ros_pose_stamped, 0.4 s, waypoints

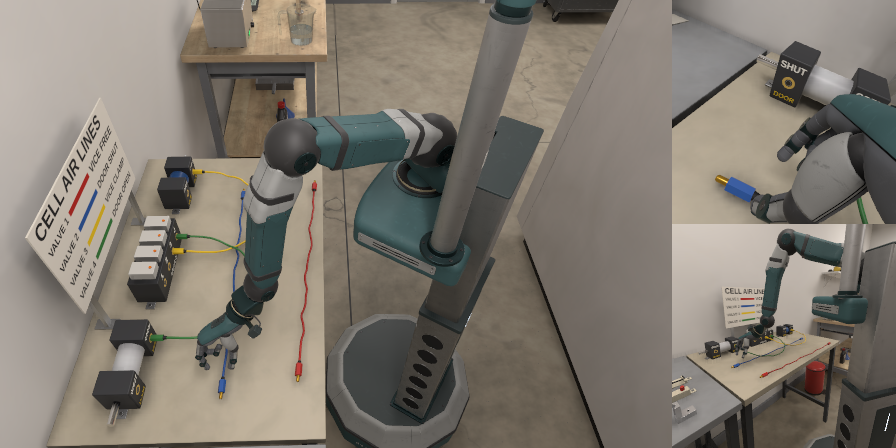R 298 518 63, -23 34 -91, 83 55 -1, 25, tips 16 19 124, 15 75 125, 6 43 74. Base. Camera -170 784 1107, 33 -57 -75, -86 -52 1
pose: {position: {x: 0.2982, y: 0.5178, z: 0.0633}, orientation: {x: -0.464, y: -0.861, z: -0.096, w: 0.185}}
gripper: {position: 0.0249}
thumb: {thumb_x: 0.0156, thumb_y: 0.0191, thumb_z: 0.1245}
index: {index_x: 0.0154, index_y: 0.0747, index_z: 0.1254}
middle: {middle_x: 0.0062, middle_y: 0.0433, middle_z: 0.0742}
base: {forward: 0.0000, left: 0.0000, turn_left: 0.000}

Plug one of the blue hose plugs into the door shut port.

pose: {position: {x: 0.2946, y: 0.5206, z: 0.0462}, orientation: {x: -0.470, y: -0.855, z: -0.100, w: 0.195}}
gripper: {position: 0.0247}
thumb: {thumb_x: 0.0157, thumb_y: 0.0189, thumb_z: 0.1245}
middle: {middle_x: 0.0062, middle_y: 0.0433, middle_z: 0.0743}
